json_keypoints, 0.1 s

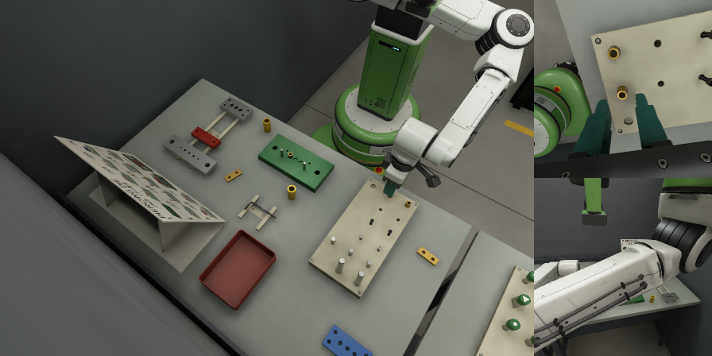R 553 302 76, 0 0 -100, 100 0 0, 32. Base. Camera 1155 396 993, -38 -37 -85, -62 79 -6
{"arm": {"points": [553.2, 302.8, 196.4, 526.8, 302.3, 76.5, 578.6, 302.5, 76.3]}, "base": [0.0, 0.0, 0.000]}

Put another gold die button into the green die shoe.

{"arm": {"points": [553.0, 306.3, 189.2, 526.7, 306.2, 69.3, 578.6, 306.5, 69.1]}, "base": [0.3, 0.2, 0.000]}
